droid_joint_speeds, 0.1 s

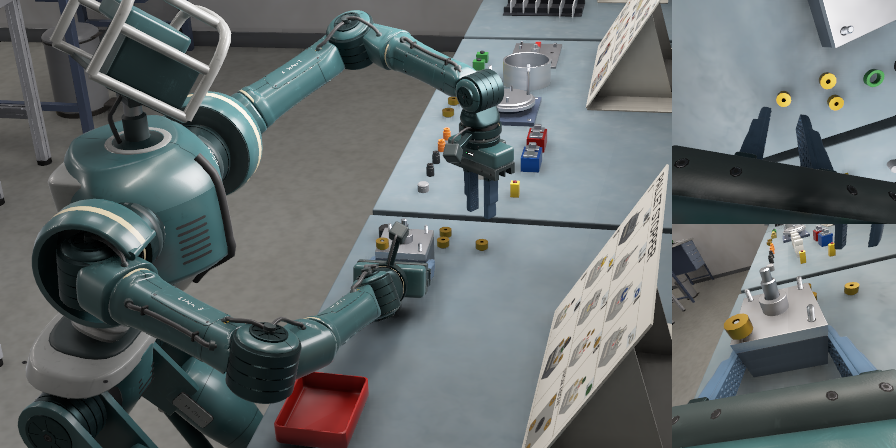R joints 83 25 -101 103 -34 13 -69, 398 143 26, -4 95 -30, 100 4 0, 84. L joints -58 137 59 87 114 -83 91, 510 264 82, 0 0 -100, -82 58 0, 30. Torso joints 280. Base. Camera 796 -1417 943, -27 84 -46, 96 27 -7

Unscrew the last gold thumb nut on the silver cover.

[-0.01, 0.00, 0.00, 0.00, 0.00, 0.00, -0.01, 0.33, -0.07, -0.02, 0.30, -0.04, -0.09, -0.27, -1.81, 0.72, 0.004, 0.000, 0.000, 0.00]
